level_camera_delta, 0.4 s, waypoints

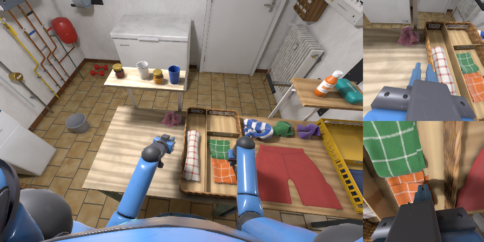R 286 858 328, 0 100 0, 100 0 -8, 2. L -58 729 410, 26 67 69, 93 0 -36, 17. Base. Head 6 54. Camera 917, 0 81 59, 100 0 0

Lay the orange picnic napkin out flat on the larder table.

R500478489500500500501 L500500500 B500500500
